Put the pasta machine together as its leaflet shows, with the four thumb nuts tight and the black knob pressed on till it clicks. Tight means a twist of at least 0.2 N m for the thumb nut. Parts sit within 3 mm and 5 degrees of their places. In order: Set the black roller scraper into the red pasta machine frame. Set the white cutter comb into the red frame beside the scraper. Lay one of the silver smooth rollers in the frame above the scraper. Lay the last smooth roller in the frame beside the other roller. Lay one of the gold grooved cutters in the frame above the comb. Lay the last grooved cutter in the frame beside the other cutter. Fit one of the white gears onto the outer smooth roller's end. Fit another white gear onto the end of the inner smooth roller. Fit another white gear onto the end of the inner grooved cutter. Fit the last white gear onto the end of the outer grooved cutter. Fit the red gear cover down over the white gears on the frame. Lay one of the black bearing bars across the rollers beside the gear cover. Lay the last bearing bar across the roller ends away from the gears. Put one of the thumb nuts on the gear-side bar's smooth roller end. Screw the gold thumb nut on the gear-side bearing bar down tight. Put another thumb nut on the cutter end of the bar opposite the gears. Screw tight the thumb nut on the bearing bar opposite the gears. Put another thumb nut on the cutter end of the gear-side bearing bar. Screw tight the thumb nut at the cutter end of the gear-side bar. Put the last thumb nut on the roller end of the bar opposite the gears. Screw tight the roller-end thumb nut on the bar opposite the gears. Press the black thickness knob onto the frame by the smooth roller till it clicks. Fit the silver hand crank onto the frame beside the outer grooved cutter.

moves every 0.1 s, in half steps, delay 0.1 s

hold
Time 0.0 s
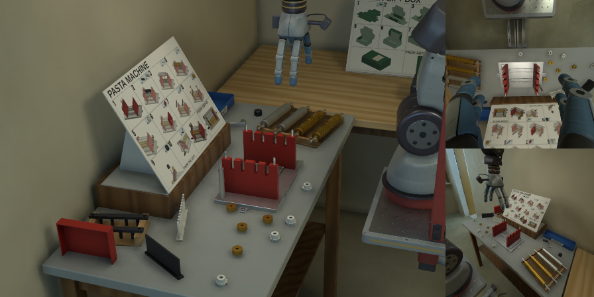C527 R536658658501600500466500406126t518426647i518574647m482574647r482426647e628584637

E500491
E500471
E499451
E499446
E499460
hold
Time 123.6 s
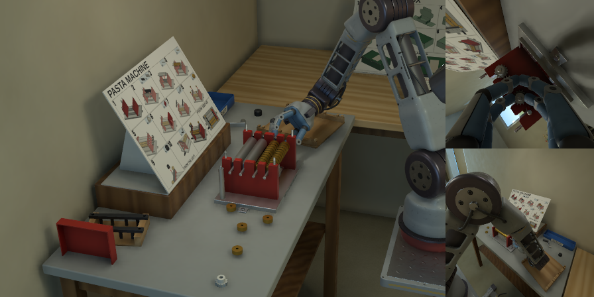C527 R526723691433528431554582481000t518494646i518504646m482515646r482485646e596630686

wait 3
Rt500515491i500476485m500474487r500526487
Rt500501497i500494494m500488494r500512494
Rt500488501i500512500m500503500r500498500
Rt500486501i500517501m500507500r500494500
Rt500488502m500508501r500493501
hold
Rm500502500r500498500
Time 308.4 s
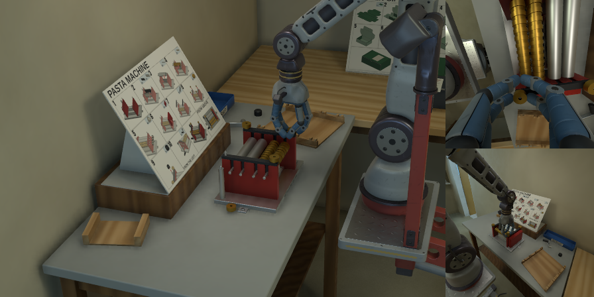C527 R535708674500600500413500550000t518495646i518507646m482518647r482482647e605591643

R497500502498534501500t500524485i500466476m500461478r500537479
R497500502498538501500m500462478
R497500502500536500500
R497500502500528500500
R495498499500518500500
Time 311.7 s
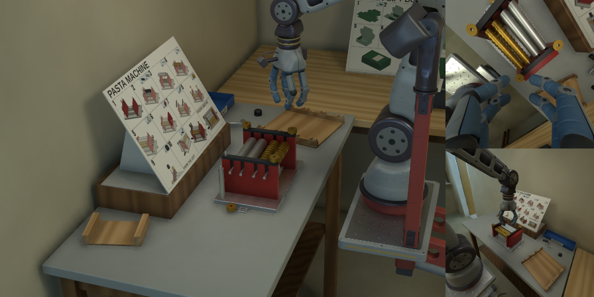C527 R534681676500600501450499587031t518476646i518524646m482524646r482476646e617592637

R453418486500490500500
R425446478500490500500
R406484473499490498500
R398510471499490498500
R395524470498492501500
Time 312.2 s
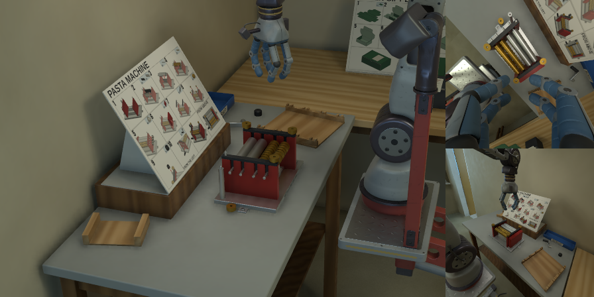C527 R520666672501600501444500583031t518477646i518524646m482524646r482476646e609591642

R396526467499492503500
R398526466499492503500
R404528458500492500500
R425534437500492500500
R451538415499492503500
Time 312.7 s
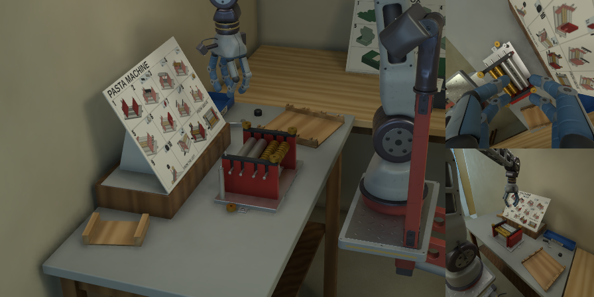C527 R494672663501600500438500578031t518477646i518524646m482524646r482476646e585591648

R479536404499492503500
R501538401498490501500
R512546403498490501500
R517560412498492501500
R514576428498492501500
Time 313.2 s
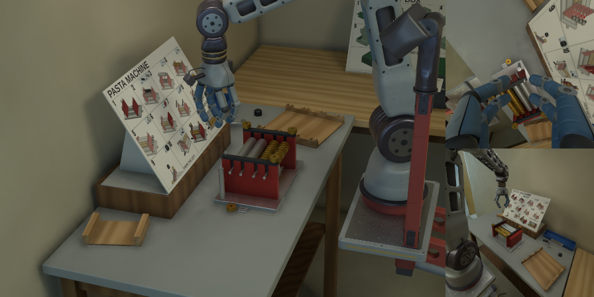C527 R489684637500600501431500573031t518477646i518524646m482524646r482476646e578593643

R510590446498492501500
R506600467498492501500
R504606484498492501500
R501610495500492500500
R502606499500492500500
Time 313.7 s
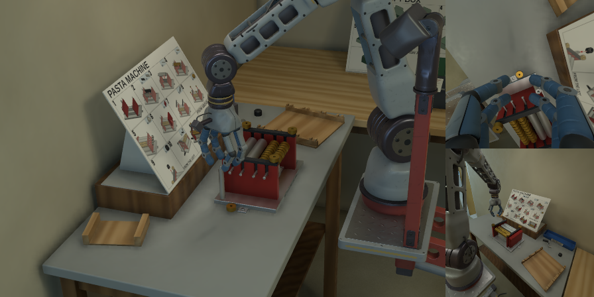C527 R491706627500600501427500568031t518477646i518524646m482524646r482476646e571595640

R500594500498494501500
R501576502498496501500
R500556500
R500536500
R500516500
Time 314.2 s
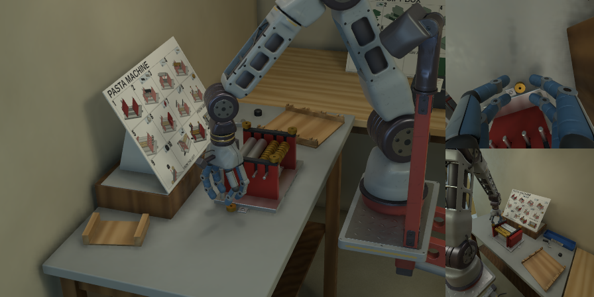C527 R491729627500600500424500564031t518477646i518524646m482524646r482476646e556600638

hold
hold
R499494498505500497500
R498486497511500491500
R497478495519498485500
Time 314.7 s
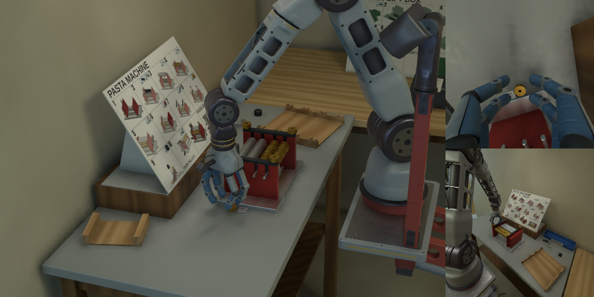C527 R491730627502600502424500565031t518477646i518524646m482524646r482476646e556600637

R498474497523498480500
R495470496527500478500
R495468496530502476500
R497466495530500476500
R497468495529500474500
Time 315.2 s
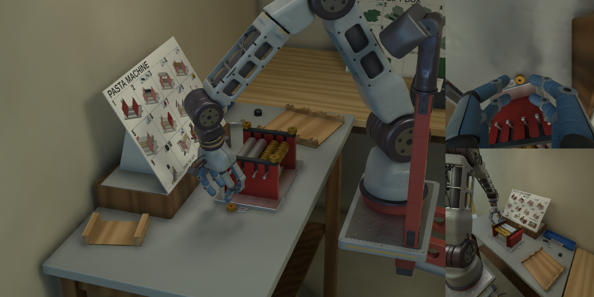C527 R491723626518596522423500564031t518477646i518524646m482524646r482476646e551603632

R498472497529500474500
R499480498530500476500
R504496502527500478500
R506512506522500483500
R508524509514500488500
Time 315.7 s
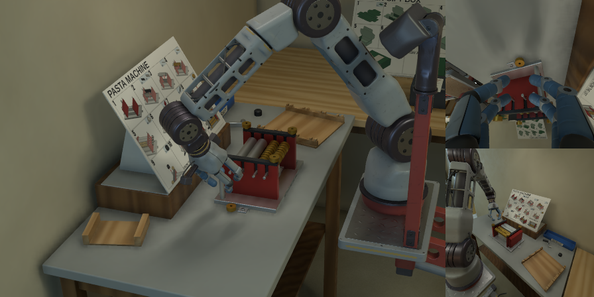C527 R491717627538580546423500564031t518477646i518524646m482524646r482476646e539612623

R507526508
R506518506
R503508501
R500502500
hold
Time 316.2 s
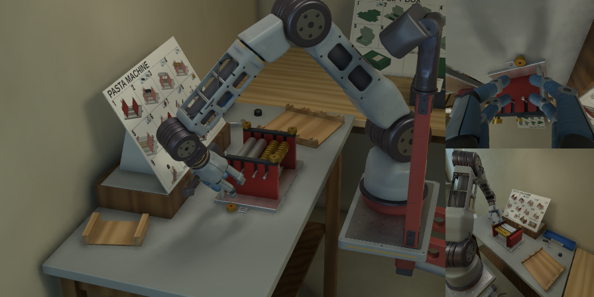C527 R493721628541577549423500564031t518477646i518524646m482524646r482476646e537614622

Rt500501500i500499500m500492500r500508500
hold
Rm500492500r500509500
Rm500491499r500510499
Rm500490498r500510498
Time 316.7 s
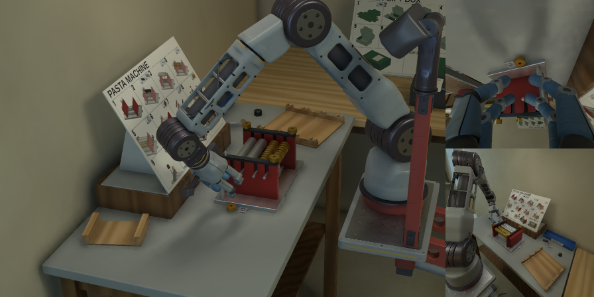C527 R493721628541577549423500564029t518477646i518523646m482516646r482485647e537614622

Rm500490498r500509498
hold
hold
Rr500503499
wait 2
R502508503500502500500
R507518508500504500500
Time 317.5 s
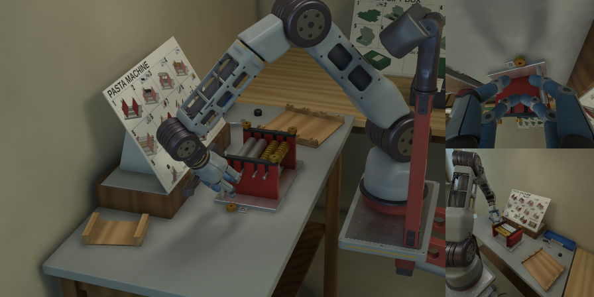C527 R493721628541577549424500564029t518477646i518523646m482507645r482493645e536614623

R511530515500506500500
R512534516500508500500
R511538515
R509536511
R507528508
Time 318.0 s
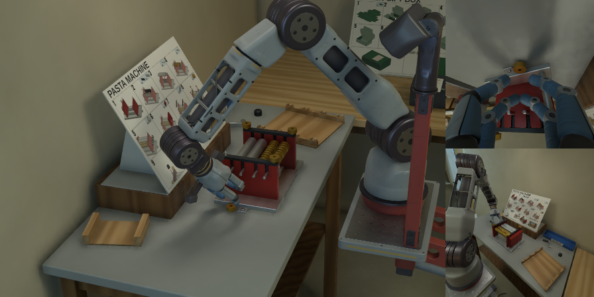C527 R495730632544577547426500568029t518477646i518523646m482507645r482493645e533617623

R503518505
R501510502
hold
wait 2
R502502499
R502506499
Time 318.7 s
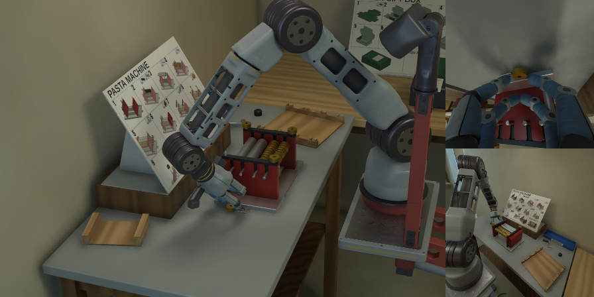C527 R496733632543577547426500568029t518477646i518523646m482507645r482493645e532618623

R500510500
R500510500
R500508500
R500506500
R500506500
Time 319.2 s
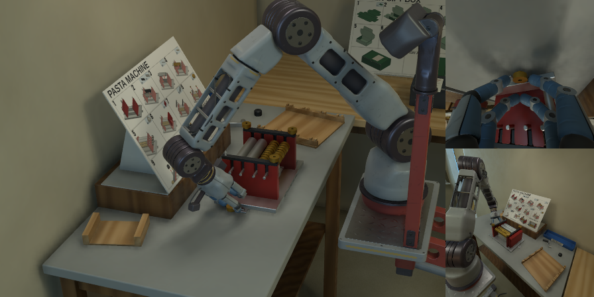C527 R496735632544577547426500568029t518477646i518523646m482507645r482493645e531619623

R500504500
R500504500
hold
hold
hold
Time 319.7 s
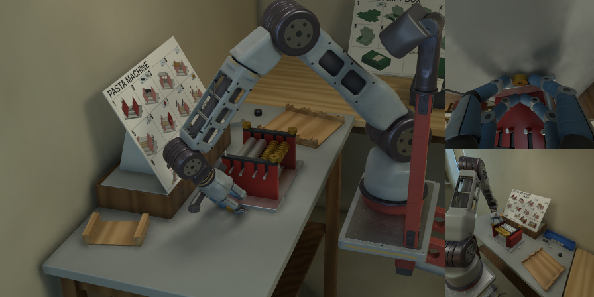C527 R496736632543577547426500568029t518477647i518523646m482507645r482493645e531619623

hold
hold
Rt500499501
hold
hold
R500498500
Rt500500499
R500498500t500500499
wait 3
Rt500505500i500490499
Ri500486495
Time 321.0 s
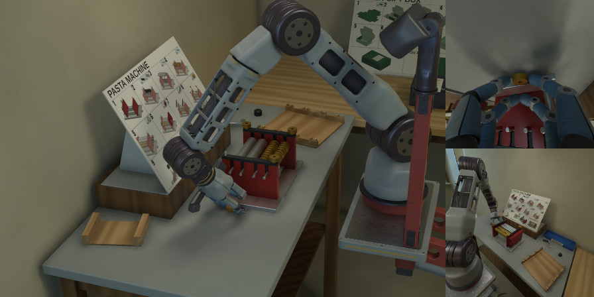C527 R496735632543577547426500568030t518477646i518523646m482507645r482493645e531619623

Ri500486495
Rt500504500i500486494
Rt500508499i500486494
Rt500512498i500486494
Rt500516496
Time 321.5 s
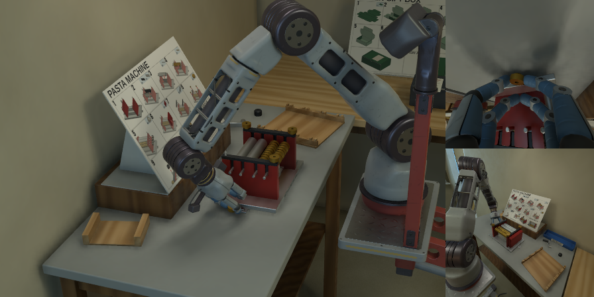C527 R496735632543577547426500568019t518478648i518513643m482507645r482493645e531619623

Rt500519494
Rt500521491
hold
hold
hold
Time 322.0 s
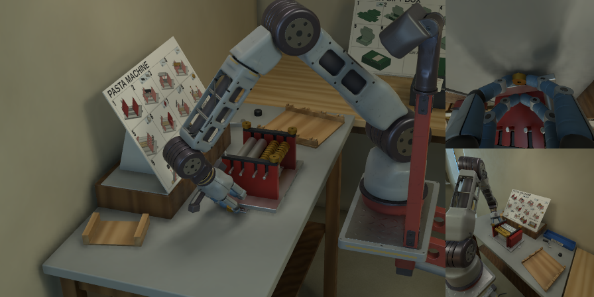C527 R496735632543577547426500568018t518483647i518517645m482507645r482493645e531619623

R500494496
R498490489
R497492479
R496498472500502500500
R495500468
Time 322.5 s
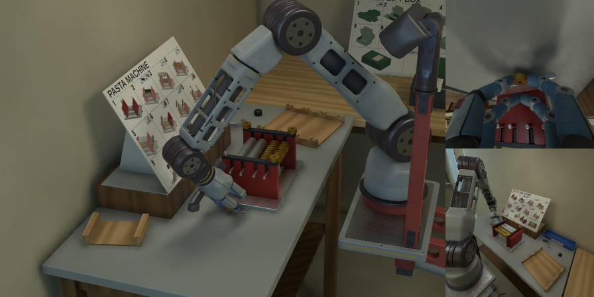C527 R496734630543577547426500568018t518484646i518518645m482507645r482493645e531619622

R494500466
R495502468
R497504474
R499506482
R498506488
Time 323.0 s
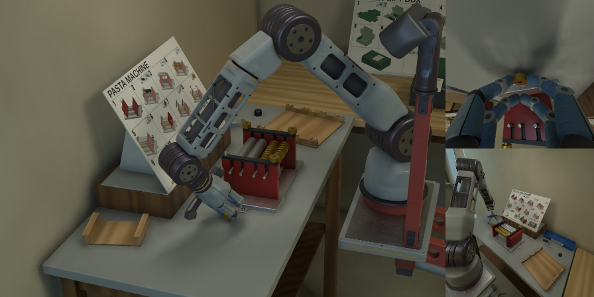C527 R495735622544577547427500568018t518484646i518518645m482507645r482493645e530621617

hold
hold
R500500500
hold
Rt500489500i500503499
Rt500486499i500508499
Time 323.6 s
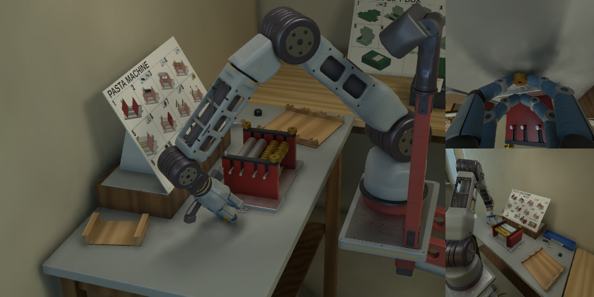C527 R494735621544577547427500568018t518484646i518518645m482507645r482493645e530622617

Ri500507499
Rt500492499i500509500
Rt500500501i500504502
Rt500503501i500501502
Rt500504501i500499502
